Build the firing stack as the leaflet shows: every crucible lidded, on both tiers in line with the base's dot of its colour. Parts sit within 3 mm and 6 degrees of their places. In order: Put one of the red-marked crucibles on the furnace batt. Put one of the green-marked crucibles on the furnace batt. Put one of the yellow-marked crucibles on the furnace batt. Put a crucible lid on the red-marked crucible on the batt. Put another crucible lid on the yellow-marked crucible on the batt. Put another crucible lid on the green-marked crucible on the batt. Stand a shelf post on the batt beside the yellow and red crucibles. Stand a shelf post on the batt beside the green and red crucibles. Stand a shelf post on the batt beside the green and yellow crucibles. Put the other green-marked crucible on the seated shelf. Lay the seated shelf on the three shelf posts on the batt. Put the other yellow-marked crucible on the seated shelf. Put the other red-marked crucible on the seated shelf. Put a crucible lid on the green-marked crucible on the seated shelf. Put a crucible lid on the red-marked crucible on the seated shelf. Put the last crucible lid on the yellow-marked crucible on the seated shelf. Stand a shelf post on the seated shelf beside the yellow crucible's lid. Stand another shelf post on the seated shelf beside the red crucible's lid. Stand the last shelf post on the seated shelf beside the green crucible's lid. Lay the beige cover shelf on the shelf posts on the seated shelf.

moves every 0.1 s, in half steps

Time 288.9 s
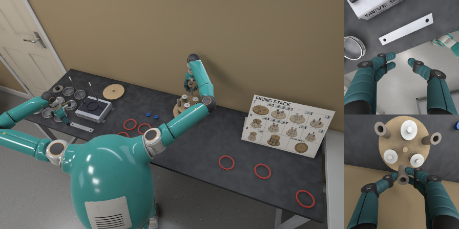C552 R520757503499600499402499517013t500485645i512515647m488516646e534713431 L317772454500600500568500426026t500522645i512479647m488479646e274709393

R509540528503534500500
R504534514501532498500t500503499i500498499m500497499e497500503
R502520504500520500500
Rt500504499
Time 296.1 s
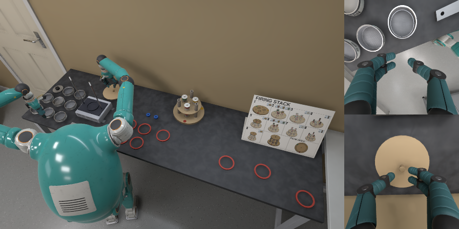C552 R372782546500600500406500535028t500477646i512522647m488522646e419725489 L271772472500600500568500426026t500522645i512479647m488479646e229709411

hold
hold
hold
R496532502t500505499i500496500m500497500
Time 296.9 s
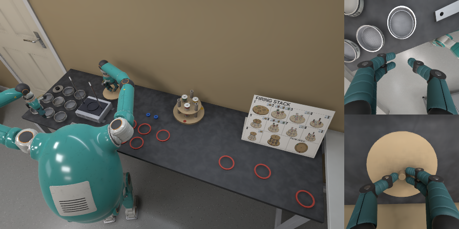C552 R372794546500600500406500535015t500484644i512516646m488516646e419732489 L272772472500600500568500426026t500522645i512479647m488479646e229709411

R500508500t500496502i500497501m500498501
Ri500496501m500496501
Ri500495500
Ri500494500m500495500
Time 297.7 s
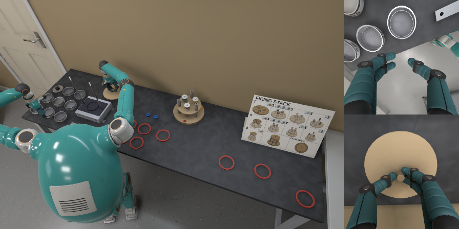C552 R372794546500600500406500535010t500480646i512508647m488508647e419732489 L272772472500600500568500426026t500522645i512479647m488479646e229709411

Rt500513495i500491495m500492495
Rt500519492i500486493m500488493
Rt500513495i500490495m500491495
R500486500t500513495i500490495m500490496 L514500496499492502500t500509500i500491500m500491500
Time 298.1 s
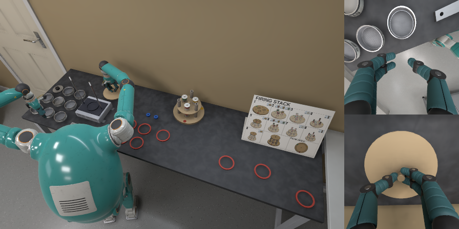C552 R372794546500600500406500535005t500484644i512506646m488507646e419732489 L272772471500600500568500427026t500522645i512479647m488479646e229709411

R500466500i500489495 L537500486497478503500t500517500i500483500m500483500
R508444496t500514494i500488495m500489495 L563500479495468503500t500521500i500479500m500478500
R524424489t500516493i500487494m500487494 L584500473493466505500
R548420482t500518492i500485493m500485493e561454495 L596500470493466505500i500491500
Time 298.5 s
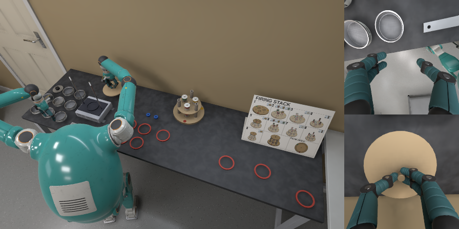C552 R375781545500600501406500535004t500485644i512505646m488507646e423727489 L287772466496600496583501445068t500543646i512458647m488458647e232708419

R571428473e586458490 L599498467492464504500
R586440467e595468484 L599498470492464504500
R593448465m500484492e597470476 L598500471493464502500e554478577
R597456463e599476467 L598500474492464501500
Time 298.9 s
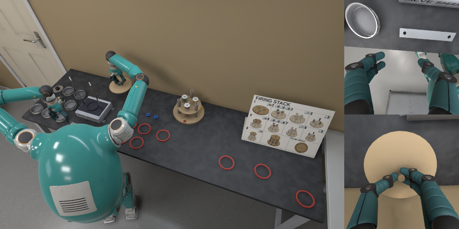C552 R394769538500600501406500535003t500485644i512504646m488507646e443719485 L309772460496599490595501469071t500545646i512456647m488456646e241704435

R598462461e591478463 L597500476492464501500
R600468462 L600500478492464501500
R600470462 L600500481492464501500
R601474461 L601500484491464498500
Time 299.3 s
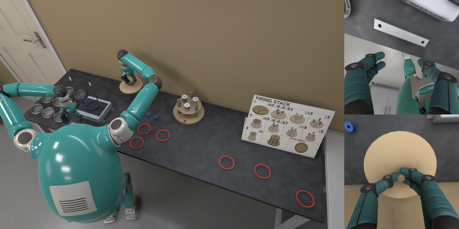C552 R416762529500600501406500535003t500485644i512504646m488507646e463715475 L331772455498598482600501495072t500545646i512456647m488456646e257701452

R601474461 L600500488491466498500e578488550
R601478461 L599500492493466499500
R601480461 L601500496493464499500
R602482459 L601500499493464497500
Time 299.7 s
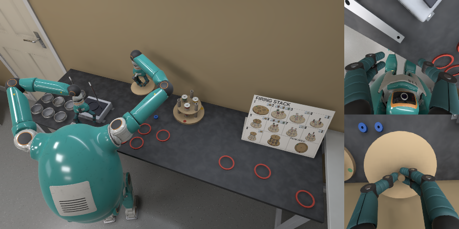C552 R439758520500600500406500535003t500485644i512504646m488507646e479714462 L353772453504597477598501522072t500545646i512456647m488456646e276699462

R602484459 L600502504493464497500e577496526
R601484461 L599500508493466497500
R603486462 L598500512494466495500
R604488461 L599500518494464495500
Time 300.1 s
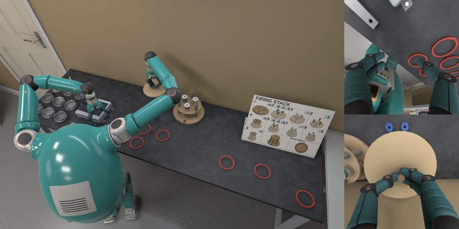C552 R461755511500600500406500535003t500485644i512504646m488507646e490712446 L375772455513596474588501547072t500545646i512456647m488456646e293699467

R602490459 L598500522494464495500
R602490459 L597500527494466495500
R604492461500500500500 L594502530495466493500e567506503
R604494461 L593502534495464493500
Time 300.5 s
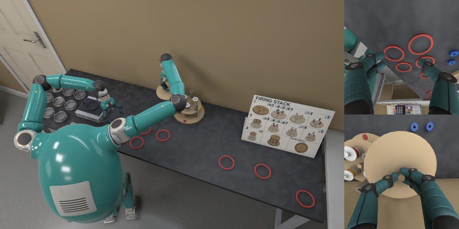C552 R484754502499600500406499535003t500485644i512504646m488507646e496710431 L397772462523594474573501568072t500545646i512456647m488456646e309701469

R601494461 L594500537496464492500
R601496461 L591500540496466492500
R597498463e508502465 L588500543496466492500
R586498467 L590500545496464492500
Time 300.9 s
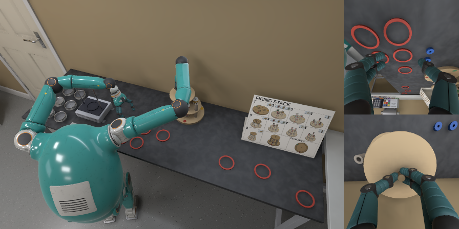C552 R506754494499600500406499535003t500485644i512504646m488507646e498708421 L417772471535591478553501585072t500545646i512456647m488456646e324705468

R568496473 L587500545498464493500
R544498481 L586500546499466492500
R519498492 L586500549499466492500
L583500549499464492500
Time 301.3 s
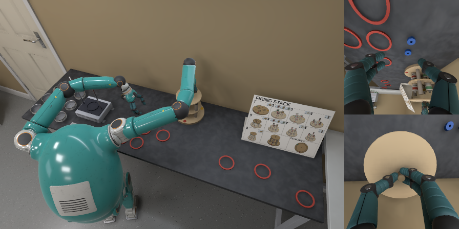C552 R514754490500600500406500535003t500485644i512504646m488507646e498708419 L437772481544589486529501596072t500545646i512456647m488456646e340711464

Rt500519491 L579502549499464492500
L570504541502464491500
L556510532502464491500
L535508523501472493500
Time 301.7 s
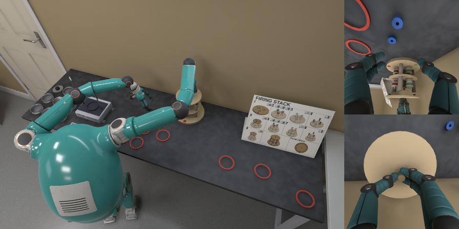C552 R514754490500600500406500535003t500485644i512504646m488507646e498708419 L451773490551586498502501600072t500545646i512456647m488456646e354718457

L514504511
hold
hold
hold
R500498500500514500500
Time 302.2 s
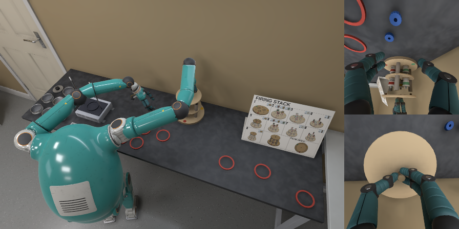C552 R514754490500600500406500535003t500485644i512504646m488507646e498708419 L452774491552585500500501600072t500545646i512456647m488456646e356719456

R500496500502528501500
R501496498502534501500
R501498498502534501500
R500498500502534501500
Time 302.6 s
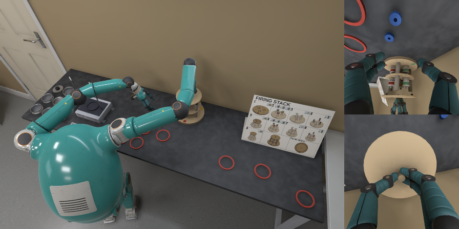C552 R514754490499600501417499556003t500485644i512504646m488507646e498708418 L452774491552585500500500600072t500545646i512456647m488456646e356719456

R500496500502532501500
R501496498502532501500
R501498498502534501500
R500498500502534501500
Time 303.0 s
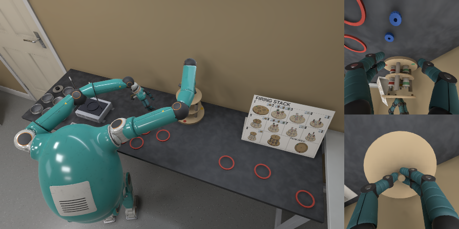C552 R514753490499600503434497575003t500485644i512504646m488507646e498708417 L452774491552585500500500600072t500545646i512456647m488456646e356719456

R500498500500532500500
R500496497500532500500
R500496497502534501500
R500496500502534501500
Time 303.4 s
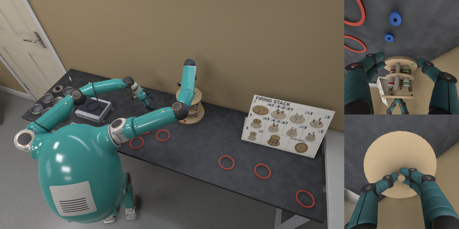C552 R514753490499600504455496589003t500485644i512504646m488507646e498707417 L452774491552585500500500600072t500545646i512456647m488456646e356719456

R500498500502534501500
R500498500502532501500
R501498498502530501500
R500498500500518500500
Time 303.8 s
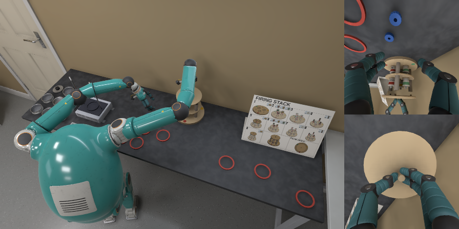C552 R514753490499600505479495598003t500485644i512504646m488507646e498707416 L452774491552585500500500600072t500545646i512456647m488456646e356719456

R500496500500506500500
hold
hold
R498508499
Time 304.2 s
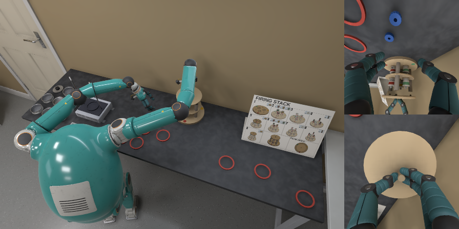C552 R515753490499600505481495598003t500485644i512504646m488507646e498707416 L452774491552585500500500600072t500545646i512456647m488456646e356719456

R497516500
R500516500i500488494
R500512500e503508500
R500510500
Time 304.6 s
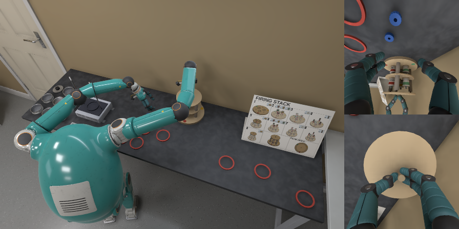C552 R514757490499600505481495598003t500485644i512504646m488507646e498708415 L452774491552585500500500600072t500545646i512456647m488456646e356719456

R499508502
R498504499
hold
hold
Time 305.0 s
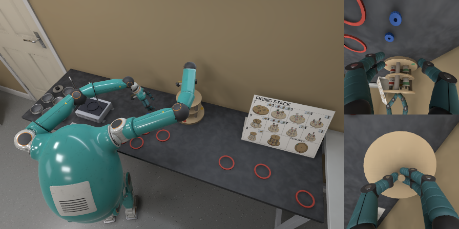C552 R514758490499600505481495598003t500486644i512504646m488507646e498708415 L452774491552585500500500600072t500545646i512456647m488456646e356719456

R500498500
R500500500t500514494i500491496m500488495
Rt500505498i500497498m500496498
R500502500t500499500i500501500m500501500
Rt500498500i500502500m500502500
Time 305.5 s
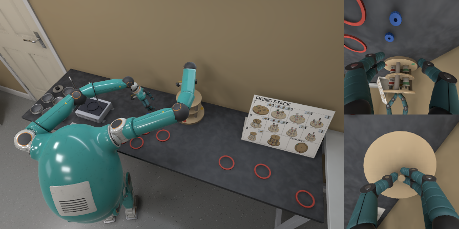C552 R514758490499600505481495598007t500484645i512506646m488509646e498708415 L452774491552585500500500600072t500545646i512456647m488456646e356719456

Rt500497500i500503500m500503500
Rt500496500i500504500m500504500
Rt500494500i500513500m500509499
Rt500496501i500514501m500509500
Rt500496501i500508500m500506500
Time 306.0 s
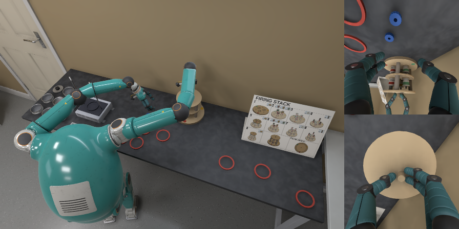C552 R514759490499600505481495598020t500479645i512516646m488516646e498708415 L452774491552585500500500600072t500545646i512456647m488456646e355719456

Rt500497501i500502500
R501502498t500497501i500499500m500500501
Rt500497501
Rt500496501m500499500
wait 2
R501480498
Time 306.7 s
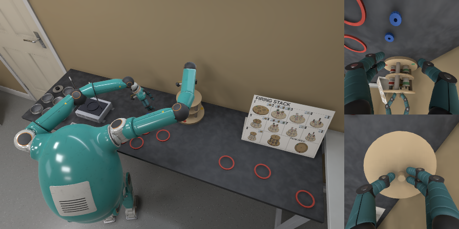C552 R514758490499600505481495598025t500476645i512518646m488518647e498708415 L452774491552585500500500600072t500545646i512456647m488456646e356719456

R497458497t500490501i500507500m500507500
R477450487t500485500i500515500m500515500
R457456473497500500500t500484500i500519500m500519500
R439466461t500492500
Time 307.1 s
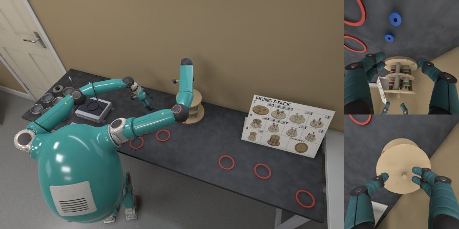C552 R508748486499600504481496598055t500461646i512533647m488533647e498707413 L452774491552585500500500600072t500545646i512456647m488456646e356719456

R428476455497500500500t500498500
R424484451496500499500
R422490450e501502464
R422494453497500500500
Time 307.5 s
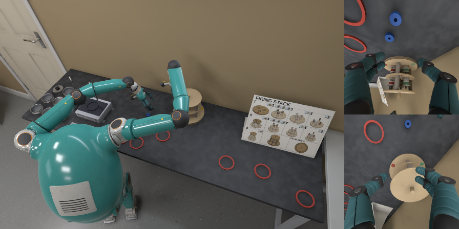C552 R491745476501600502481498598060t500460646i512538646m488537646e498706404 L452774491552585500500500600072t500545646i512456647m488456646e356719456

R425498452496500502500
R437500460
R454500471
R474500484499500502500
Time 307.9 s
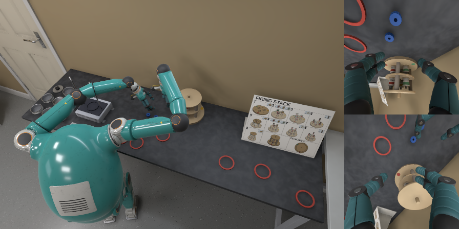C552 R479745468500600501481499598060t500460646i512538646m488538646e497706398 L452774491552585500500500600072t500545646i512456647m488456646e356719456

hold
hold
hold
hold
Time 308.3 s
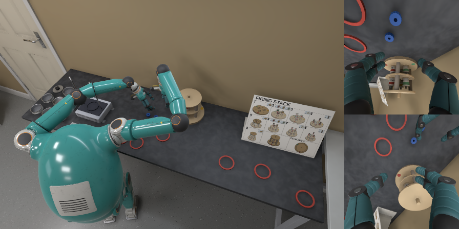C552 R478745468500600500481500598060t500460646i512538646m488538646e497706398 L452774491552585500500500600072t500545646i512456647m488456646e356719456

hold
hold
hold
hold
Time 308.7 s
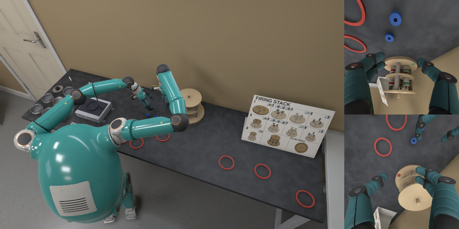C552 R478745468500600500481500598060t500460646i512538646m488538646e497706398 L452774491552585500500500600072t500545646i512456647m488456646e356719456

hold
